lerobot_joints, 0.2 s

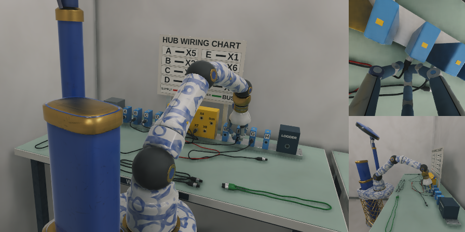R joints -7 46 -14 66 17 54 72, 706 3 65, 26 5 -96, 15 -99 -1, 7, tips 0 -16 147, 6 9 145, -6 7 144. Torso joints 471. Base. Camera -491 -396 545, 81 50 -31, 54 -84 6
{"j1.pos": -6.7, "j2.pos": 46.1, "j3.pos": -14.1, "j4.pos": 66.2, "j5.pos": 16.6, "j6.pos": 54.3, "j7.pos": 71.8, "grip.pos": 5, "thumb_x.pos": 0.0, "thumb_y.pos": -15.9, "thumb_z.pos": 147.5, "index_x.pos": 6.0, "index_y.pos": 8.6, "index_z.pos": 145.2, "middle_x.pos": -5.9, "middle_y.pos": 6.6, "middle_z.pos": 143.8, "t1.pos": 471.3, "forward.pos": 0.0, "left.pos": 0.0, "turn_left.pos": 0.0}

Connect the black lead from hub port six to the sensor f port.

{"j1.pos": -6.7, "j2.pos": 45.9, "j3.pos": -14.1, "j4.pos": 66.4, "j5.pos": 16.6, "j6.pos": 54.2, "j7.pos": 71.8, "grip.pos": 7, "thumb_x.pos": 0.0, "thumb_y.pos": -16.9, "thumb_z.pos": 146.5, "index_x.pos": 6.3, "index_y.pos": 9.9, "index_z.pos": 144.9, "middle_x.pos": -8.0, "middle_y.pos": 7.6, "middle_z.pos": 143.8, "t1.pos": 471.3, "forward.pos": 0.0, "left.pos": 0.0, "turn_left.pos": 0.0}
